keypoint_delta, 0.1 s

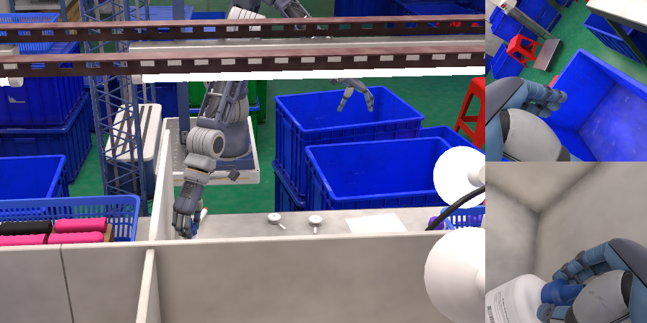R -129 819 1207, 0 100 0, -45 0 -89, 23, tips 13 21 104, 17 56 106, 3 56 105, -10 49 102. L 358 739 1778, 0 100 0, -100 0 -6, 81, tips 13 10 103, 18 -89 104, 3 -89 105, -11 -90 102. Camera 980, 0 46 89, 100 1 0

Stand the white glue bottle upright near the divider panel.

R500496499493500487506499514t501518495i499488497m500493498r500500500 L500500500500500500500500500
